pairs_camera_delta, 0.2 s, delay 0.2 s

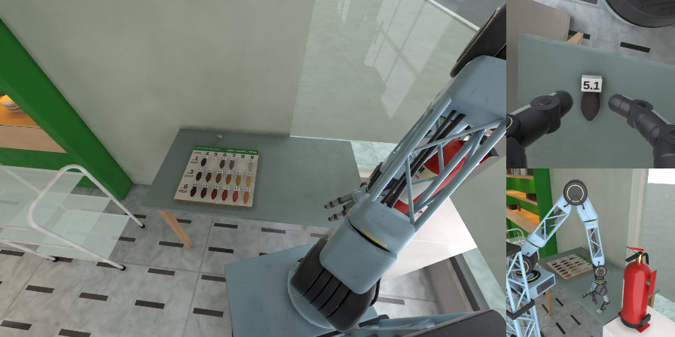R 465 201 923, 0 62 78, -100 4 -3, 37, tips 0 -31 175, 30 124 157, 0 30 178, -30 124 157. Camera 916, 0 -62 -78

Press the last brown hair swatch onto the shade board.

position x=-2 y=+14 z=+18 thumb thumb_x=+0 thumb_y=+0 thumb_z=+0 index index_x=+0 index_y=+0 index_z=+0 middle middle_x=+0 middle_y=-1 middle_z=+0 ring ring_x=+0 ring_y=+0 ring_z=+0
